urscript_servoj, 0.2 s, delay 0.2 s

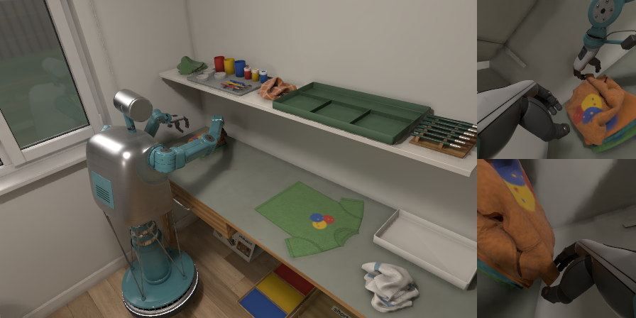R joints 86 -3 -63 38 61 -40 -39, 751 28 898, 49 -7 -87, 40 90 16, 45, tips 15 17 124, 21 77 125, 4 77 125. L joints 46 20 -21 128 11 -99 27, 560 184 977, 34 -1 -94, -94 3 -34, 30, tips 15 -24 124, 21 -69 126, 4 -69 125. Torso joints 227. Base. Camera -626 -1340 1875, 63 57 -52, 63 -77 -9
servoj([1.4962, -0.0442, -1.1004, 0.6575, 1.0678, -0.7000, -0.6839]) # right
rq_move(135) # right
set_thumb([0.015, 0.017, 0.124]) # right
set_index([0.021, 0.077, 0.125]) # right
set_middle([0.004, 0.077, 0.125]) # right
servoj([0.8110, 0.3486, -0.3588, 2.2330, 0.1932, -1.7282, 0.4800]) # left
rq_move(175) # left
set_thumb([0.015, -0.024, 0.124]) # left
set_index([0.021, -0.069, 0.126]) # left
set_middle([0.004, -0.069, 0.125]) # left
set_torso([0.227])
set_base([0.000, 0.000, 0.0000])

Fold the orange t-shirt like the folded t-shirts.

servoj([1.4903, -0.0405, -1.1311, 0.6537, 1.0885, -0.6753, -0.6821]) # right
set_index([0.021, 0.076, 0.125]) # right
set_middle([0.004, 0.076, 0.125]) # right
